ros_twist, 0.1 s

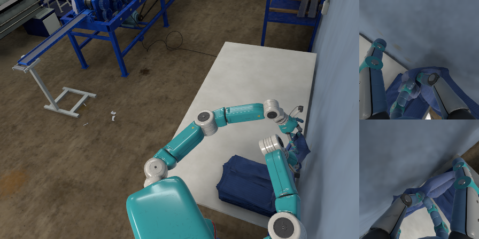R 551 24 438, 50 -20 -84, -51 72 -48, 0, tips 0 4 121, 76 0 122, 0 18 122, -75 0 122. L 711 176 402, 56 -38 -74, 42 -64 64, 0, tips 0 -2 121, 75 0 122, 0 -16 121, -75 0 122. Base. Camera -13 -364 1425, 20 65 -74, 91 -40 -11

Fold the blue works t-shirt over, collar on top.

right_twist: {linear: {x: 0.000, y: 0.000, z: 0.000}, angular: {x: 0.00, y: 0.00, z: 0.00}}
right_gripper: {position: 0.000}
right_thumb: {thumb_x: 0.000, thumb_y: 0.000, thumb_z: 0.000}
right_index: {index_x: 0.000, index_y: 0.000, index_z: 0.000}
right_middle: {middle_x: 0.000, middle_y: 0.000, middle_z: 0.000}
right_ring: {ring_x: 0.000, ring_y: 0.000, ring_z: 0.000}
left_twist: {linear: {x: 0.000, y: 0.000, z: 0.000}, angular: {x: 0.00, y: 0.00, z: 0.00}}
left_gripper: {position: 0.000}
left_thumb: {thumb_x: 0.000, thumb_y: 0.000, thumb_z: 0.000}
left_index: {index_x: 0.000, index_y: 0.000, index_z: 0.000}
left_middle: {middle_x: 0.000, middle_y: 0.000, middle_z: 0.000}
left_ring: {ring_x: 0.000, ring_y: 0.000, ring_z: 0.000}
cmd_vel: {linear: {x: 0.000, y: 0.000}, angular: {z: 0.00}}
